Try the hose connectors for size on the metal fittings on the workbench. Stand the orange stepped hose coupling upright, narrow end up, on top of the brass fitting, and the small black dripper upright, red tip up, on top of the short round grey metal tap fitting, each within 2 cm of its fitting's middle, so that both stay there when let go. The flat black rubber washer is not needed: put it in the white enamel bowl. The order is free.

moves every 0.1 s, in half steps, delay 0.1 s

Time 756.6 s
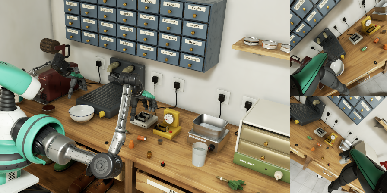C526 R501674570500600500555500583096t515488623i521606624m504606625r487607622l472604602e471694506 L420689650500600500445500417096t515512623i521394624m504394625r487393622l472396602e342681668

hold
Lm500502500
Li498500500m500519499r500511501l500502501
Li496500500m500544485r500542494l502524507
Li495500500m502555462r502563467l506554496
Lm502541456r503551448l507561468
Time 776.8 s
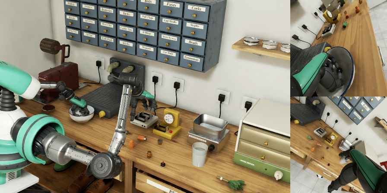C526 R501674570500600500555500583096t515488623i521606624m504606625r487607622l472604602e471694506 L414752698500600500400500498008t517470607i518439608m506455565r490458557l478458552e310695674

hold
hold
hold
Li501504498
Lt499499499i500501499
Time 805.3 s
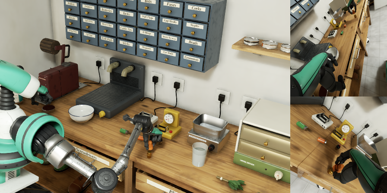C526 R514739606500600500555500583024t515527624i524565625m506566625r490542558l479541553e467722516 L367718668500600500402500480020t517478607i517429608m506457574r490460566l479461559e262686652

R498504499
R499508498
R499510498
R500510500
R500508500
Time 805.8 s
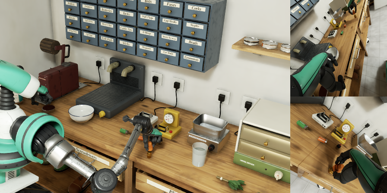C526 R514740606500600500555500583024t515527624i524565625m506566625r490542558l479541553e467722515 L367718668500600500402500480020t517478607i517429608m506457574r490460566l479461559e262686652

R500508500
R502508501
R502508499
R501506498i499497499m501496499r500500499l500500499
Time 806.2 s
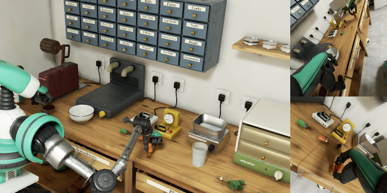C526 R514742606500600500555500583024t515527624i524565625m506566625r490542558l479541553e466723515 L367718668500600500402500480020t517478607i517429608m506457574r490460566l479461559e262686652

R498504499
R498502499
R500502500
hold
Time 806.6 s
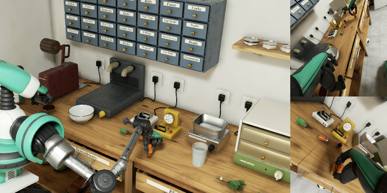C526 R514743606500600500555500583024t515526624i523564625m507566625r490542557l478541552e466724515 L367718668500600500402500480020t517478607i517429608m506457574r490460566l479461559e262686652

R501500498
R499502498
hold
R500500500
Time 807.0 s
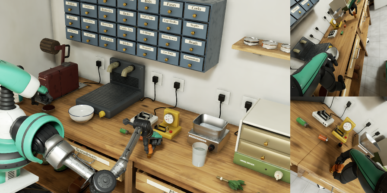C526 R514744606500600500555500583024t515526624i523564625m507566625r490542557l478541552e466724515 L367718668500600500402500480020t517478607i517429608m506457574r490460566l479461559e262686652

R500500500
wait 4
Rt500507499
Rt500503500i500499500m500498500
Rt500499500i500501500m500501500
hold
Rt500498500i500502500m500502500
Rt500499500
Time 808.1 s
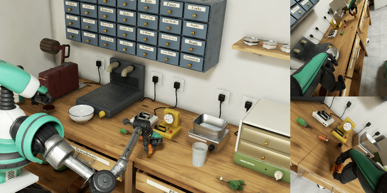C526 R514744606500600500555500583027t515525624i524566625m507568626r490542557l478541552e466724515 L367718668500600500402500480020t517478607i517429608m506457574r490460566l479461559e262686652

Rt500500499i499500500m500500499
Rt500496500i500506500m500506500r500499502l500499501
Rm500505500r500499504l500500503
Rl500499503
Rt501500500i500501500m499500500
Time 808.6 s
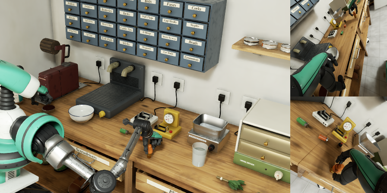C526 R514744606500600500555500583036t515521624i523572625m507573625r490541560l478541554e466724515 L367718668500600500402500480020t517478607i517429608m506457574r490460566l479461559e262686652

Rt500495500i500505500m499505500r500500502l501498503
Rt500492500i500508500m500507500r500500502l501498503
Rt500493500m500507500
Rr500500502l500500502
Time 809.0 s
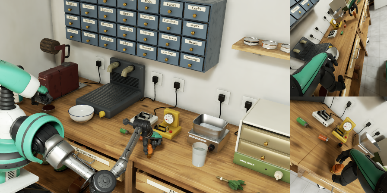C526 R514744606500600500555500583048t515516624i524578625m506578626r490541563l479539557e466724515 L367718668500600500402500480020t517478607i517429608m506457574r490460566l479461559e262686652

Rr500500502
hold
Rr500499502l500500501
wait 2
R500492500t500499500i500501500m500501500
R499486502t500497500i500503500m500502500
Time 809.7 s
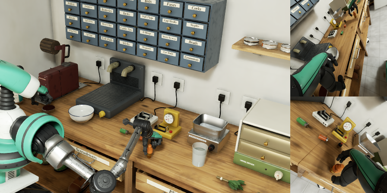C526 R514744606500600500555500583052t515513624i524580625m506581626r490540566l479539559e466724515 L367718668500600500402500480020t517478607i517429608m506457574r490460566l479461559e262686652

R499476502m500503500
R500470500
R502464501t500496500i500504500m500504500
R502460501t500498500i500502500m500502500
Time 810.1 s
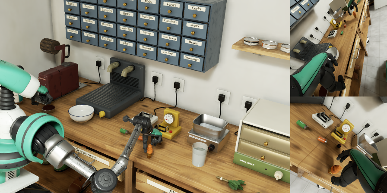C526 R514739606500600500555500583057t515511624i524583625m506583626r490540566l479539559e467722515 L367718668500600500402500480020t517478607i517429608m506457574r490460566l479461559e262686652

R500458500t500495500i500505500m500504500
R498456499t500498500i500502500m500502500
R499456496t500495500i500505500m500505500
R497458487t500498500i500502500m500502500
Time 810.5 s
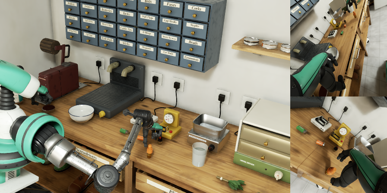C526 R514730606500600500555500583065t515507624i524587625m506587626r490540566l479539559e469718517 L367718668500600500402500480020t517478607i517429608m506457574r490460566l479461559e262686652

R496454476t500494500i500506500m500506500
R494450467t500497500i500502500m500502500
R493452457t500493500i500507500m500507500
R489454449t500497500i500502500m500502500
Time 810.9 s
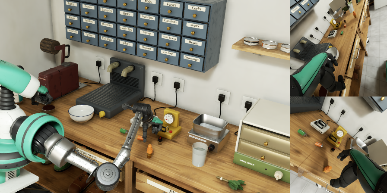C526 R514720602500600500555500583075t515502624i524592625m506592626r490540566l479539559e470715516 L367718668500600500402500480020t517478607i517429608m506457574r490460566l479461559e262686652

R487458441t500493500i500507500m500507500
R487464434t500497500i500503500m500503500
R489472428t500493499i500507500m500508500
R491478427t500497500i500502500m500503500
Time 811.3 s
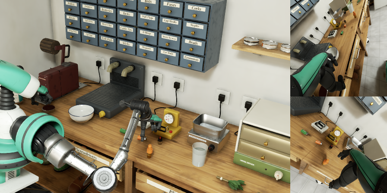C526 R511711589501600501555499583088t515495625i524599625m506598626r490540566l479539559e468717512 L367718668500600500402500480020t517478607i517429608m506457574r490460566l479461559e262686652

R493486436t500493499i500506499m500507500e483516485
R493492450e485506479
R493498471
hold
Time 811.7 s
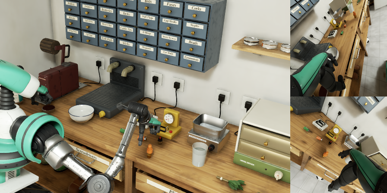C526 R509708575500600501555499583096t515489623i524605624m506605626r490540566l479539559e464721509 L367718668500600500402500480020t517478607i517429608m506457574r490460566l479461559e262686652

hold
R502498501
hold
hold
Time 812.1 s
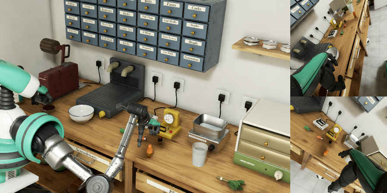C526 R509708574500600500555500583096t515488623i524605624m506606626r490540566l479539559e464721508 L367718668500600500402500480020t517478607i517429608m506457574r490460566l479461559e262686652

hold
hold
hold
hold
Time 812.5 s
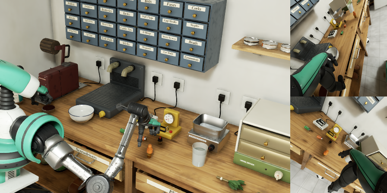C526 R509708574500600500555500583096t515488623i524605624m506606626r490540566l479539559e464721508 L367718668500600500402500480020t517478607i517429608m506457574r490460566l479461559e262686652

hold
hold
hold
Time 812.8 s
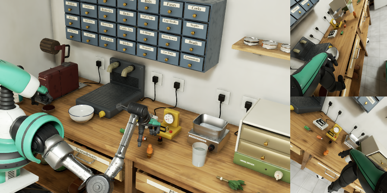C526 R509708574500600500555500583096t515488623i524605624m506606626r490540566l479539559e464721508 L367718668500600500402500480020t517478607i517429608m506457574r490460566l479461559e262686652

hold
hold
hold
hold
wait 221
done
